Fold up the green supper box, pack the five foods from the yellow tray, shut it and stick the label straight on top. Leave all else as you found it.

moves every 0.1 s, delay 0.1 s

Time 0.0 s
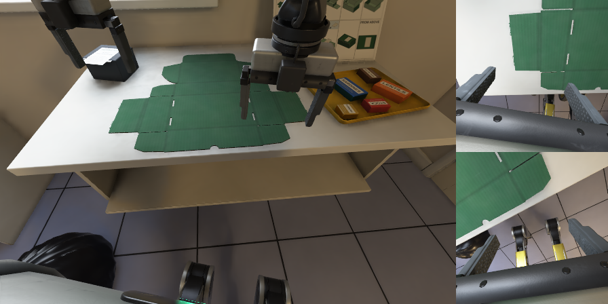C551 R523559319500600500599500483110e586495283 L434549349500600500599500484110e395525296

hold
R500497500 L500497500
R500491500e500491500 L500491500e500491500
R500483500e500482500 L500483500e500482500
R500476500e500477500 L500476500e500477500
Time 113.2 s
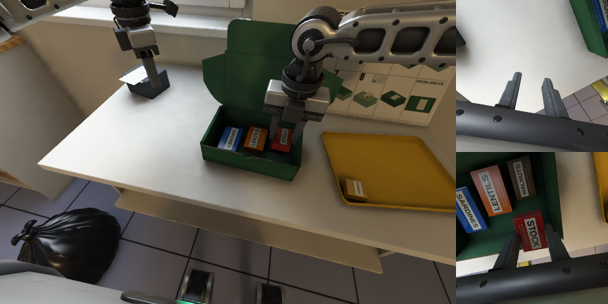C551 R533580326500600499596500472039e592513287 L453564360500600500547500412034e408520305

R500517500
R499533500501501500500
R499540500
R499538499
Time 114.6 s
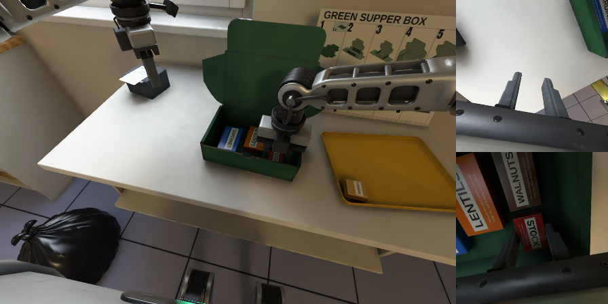C551 R532602326500600500595500470053e590524290 L453564360500600500547500412034e408520305

R501485500
R502469499
R505452498e508473492
R512446496e514470487
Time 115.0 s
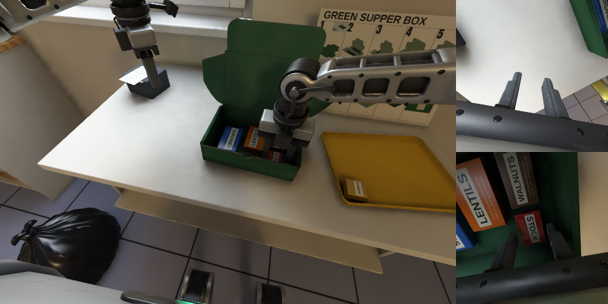C551 R533593325500600500595500470046e593518288 L453564360500600500547500412034e408520305

R531460488e530479476
R553481479499500500500e545492464
R564493473e551499454
R565497472e548504449
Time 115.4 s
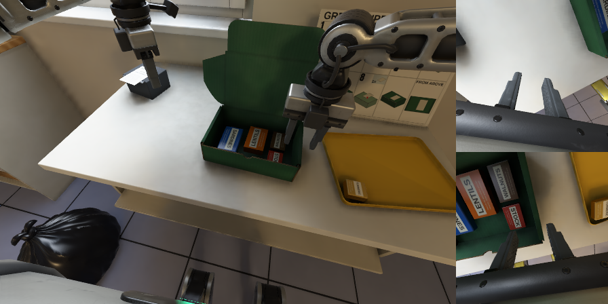C551 R549579319500600501595501470046e609513274 L453564360500600500547500411034e408521305

R559505472e540508450
R551514473499501500500
R538522477
R526525481
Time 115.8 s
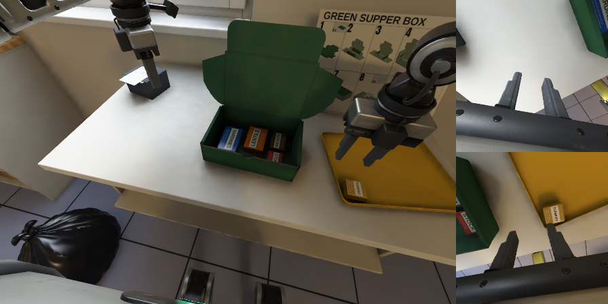C551 R572582308499600500595501469046e623518255 L453564360500600500547500411034e408521305

R513517489
R504506496
hold
hold
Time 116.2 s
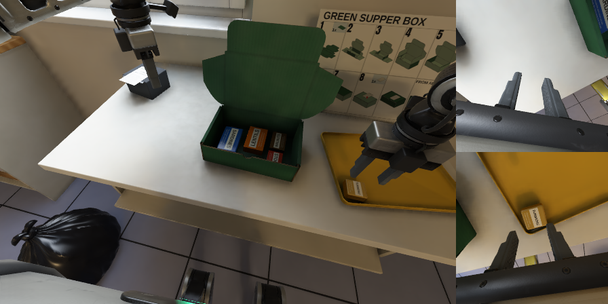C551 R577588304499600500595501469046e625520251 L453564360500600500547500412034e408521305

R501511500500498499521
R502522500500496499500
R502527500500496500500
R501526500
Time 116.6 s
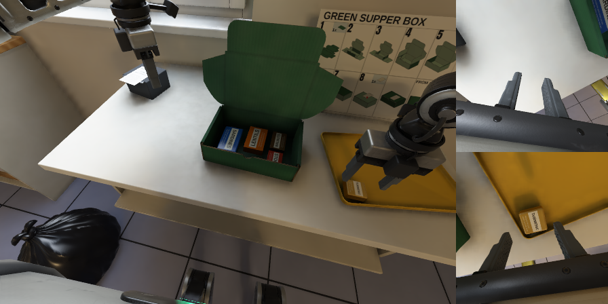C551 R578595304500600500596500473067e625522252 L453564360500600500547500412034e408521305

R501522501
R500518501
R500510500
hold
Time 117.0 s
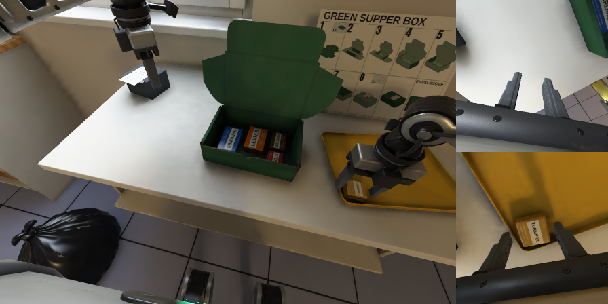C551 R578603304500600500596500474067e624525254 L453564360500600500547500412034e408521305

hold
R500500501500500500467
R499497501
R499485500e499491500
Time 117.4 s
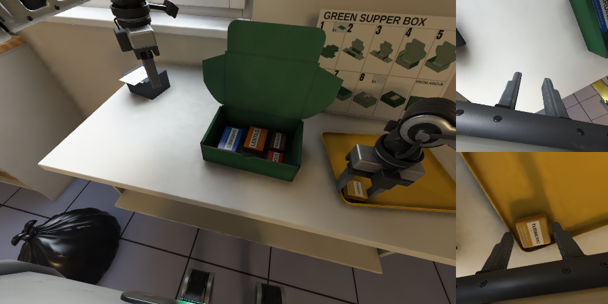C551 R578603304500600500596500473044e624525254 L453564360500600500547500411034e408521305

R498471500
R491459504500501500500
R481456509
R463467517
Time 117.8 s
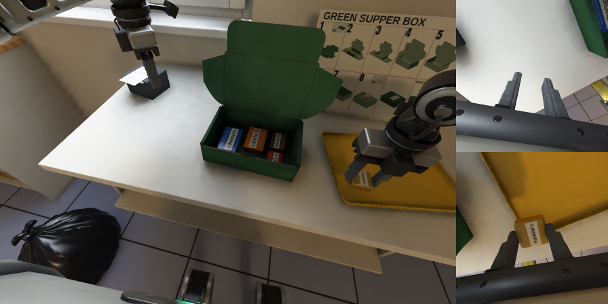C551 R573587306500600500596500473043e623519255 L453564360500600500547500412034e408521305

R448483523e470486547
R440494526500501500500e461488552
R439497526
R439498525500501500500
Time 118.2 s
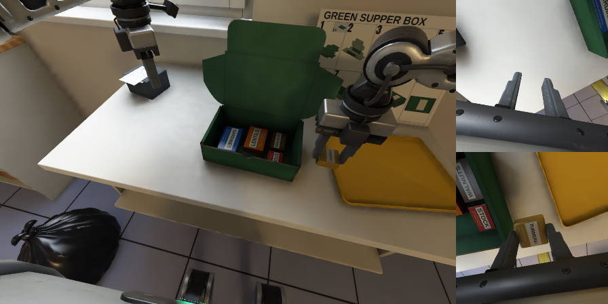C551 R550582316500600500596500472043e608514275 L453564360500600500547500412034e408520305

R440498524
R444498522501501501500
R450497521501501501500
R457497517e460499519
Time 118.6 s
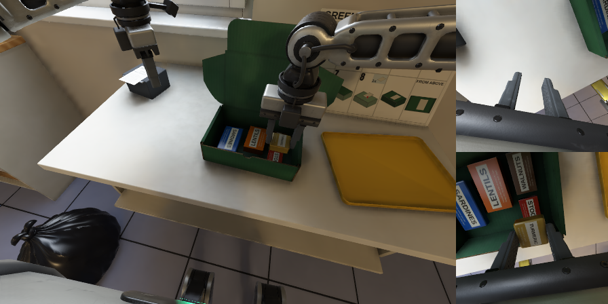C551 R526581326500600499596499470043e587514290 L453564360500600500547500412034e408520305

R465497513e467498513
R480498508
hold
hold
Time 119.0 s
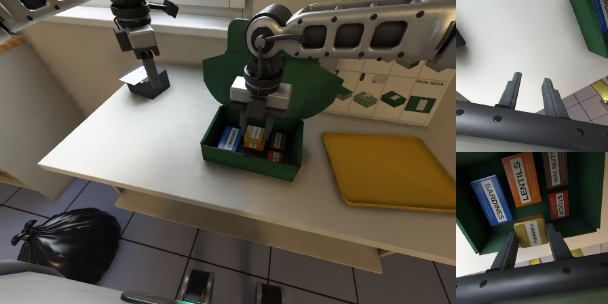C551 R516580329500600500596500470043e578514294 L453564360500600500547500411034e408520305

hold
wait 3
R501500500
hold
hold
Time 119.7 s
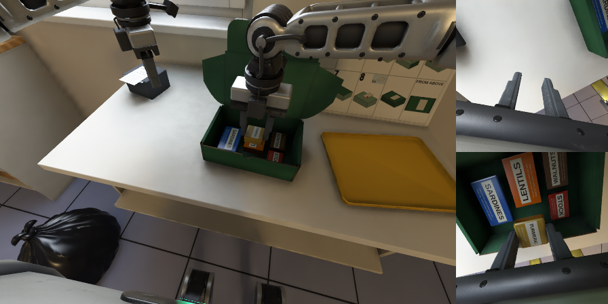C551 R517580329500600500596500470043e578514293 L453564360500600500547500412034e408520305

hold
R501518501
R501536500
R500543499
R499538498
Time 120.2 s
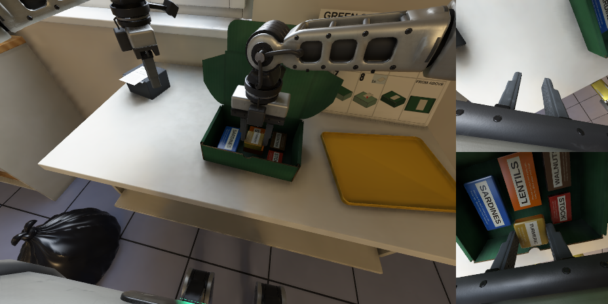C551 R517590329500600499596500470043e578520295 L453564360500600500547500411034e408520305

R499531498
R500523499
R500512500
R500504500
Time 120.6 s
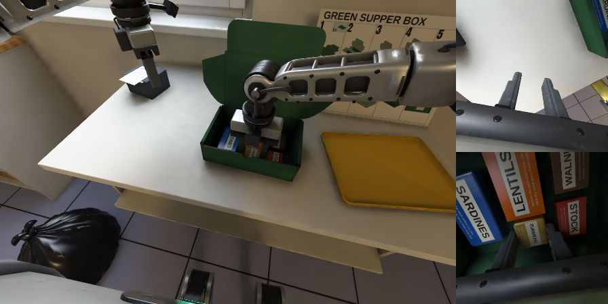C551 R517602329500600500596500470043e577526295 L453564360500600500547500411034e408520305

hold
hold
R500500500500500500514 L503495502500503498506
R500497500500500500506 L506489504501507497500
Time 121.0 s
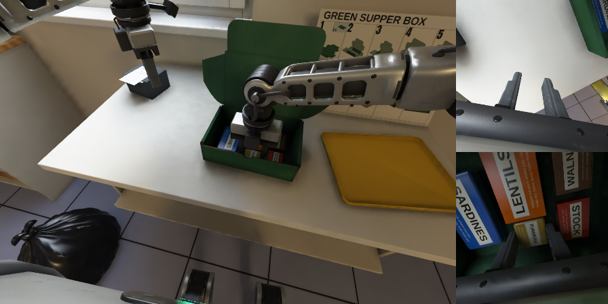C551 R517603329500600500596500470045e577526295 L454563360501600500545499411040e408520305

R500486500 L508485506501509496500
R501471501 L509483506501510496500
R501457501501500500500 L511480507501511495500
R503448502502500499500e505468494 L512478507501512494500
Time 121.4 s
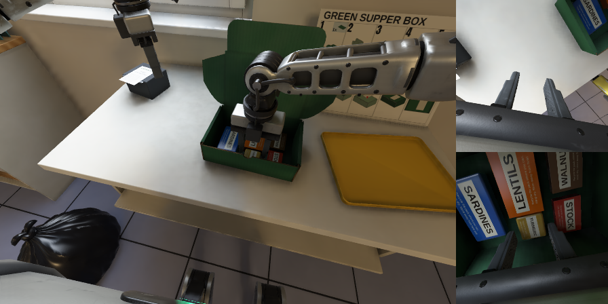C551 R517591329500600501596500470049e578520294 L458556363507600500532498405040e411518307

R510443507507500497500 L514479508501513494500
R517442512514500495500 L515480508501514494500
R522442517520500494500 L517483508501514494500
R524443520523500493500 L518487509501514493500
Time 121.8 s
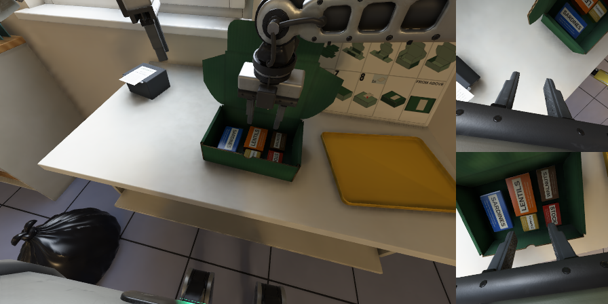C551 R523567334506598519596500471049e583504289 L464547366516599499512497401040e417515309

R525443522524500492500 L519492511501514493500
R526444524524500492500 L520496513501514493500
R525444526524500492500 L521500514501514494500
R522445527524500492500 L522504514502514494500
